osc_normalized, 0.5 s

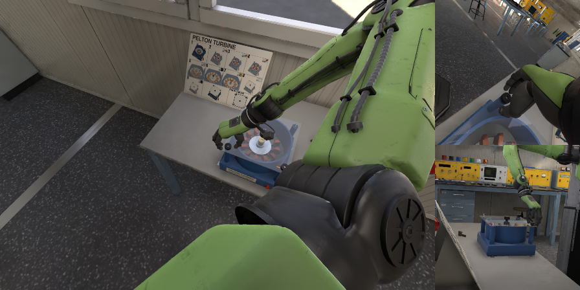R 372 -296 174, 0 1 -100, 64 77 1, 39, tips 15 19 124, 23 74 126, 6 74 125, -10 40 66. Base. Head -37 57. Camera 105 -43 748, 43 -33 -84, -61 -80 0

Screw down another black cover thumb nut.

[-0.001, 0.001, 0.013, -0.112, -0.016, 0.532, 0.17, 0.000, 0.000, 0.000, 0.000, 0.000, 0.000, 0.000, 0.000, 0.000, 0.000, 0.000, 0.000, 0.000, 0.000, 0.000, 0.000, 0.000]
